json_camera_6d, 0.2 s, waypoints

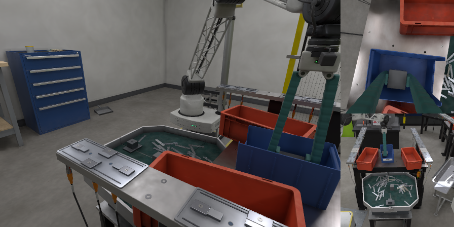R 364 137 577, -1 93 36, -84 -20 50, 69. Camera 510, 1 -93 -36
{"arm": {"position": [0.364, 0.137, 0.577], "rotation": [-0.541, 0.292, -0.789, -0.841, -0.204, 0.502], "gripper": 0.069}}

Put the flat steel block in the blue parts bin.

{"arm": {"position": [0.366, 0.156, 0.583], "rotation": [-0.533, 0.298, -0.792, -0.846, -0.203, 0.493], "gripper": 0.056}}
